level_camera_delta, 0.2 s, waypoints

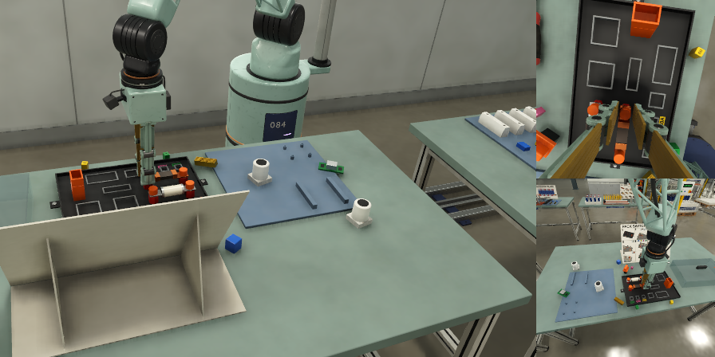R -227 759 1115, 1 100 0, -38 0 92, 30. Base. Camera 1617, 5 56 83, 100 -10 0

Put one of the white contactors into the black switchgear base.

R508479502 B500500500
